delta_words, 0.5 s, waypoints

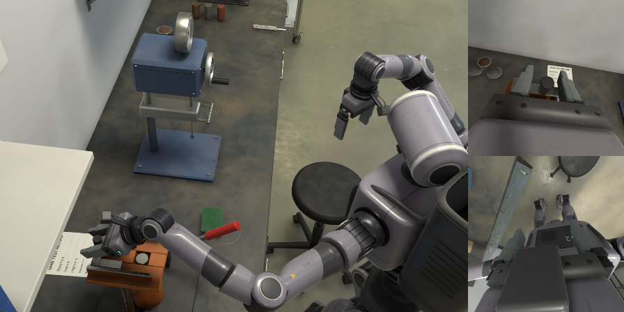R 373 962 1009, 0 100 0, 78 0 62, 94. L -308 1060 669, -83 55 10, 12 0 99, 50. Camera 2219, 3 74 68, 100 -4 0

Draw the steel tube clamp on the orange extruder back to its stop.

R right 0 L right 6 up 7 tipaway 0 open 15
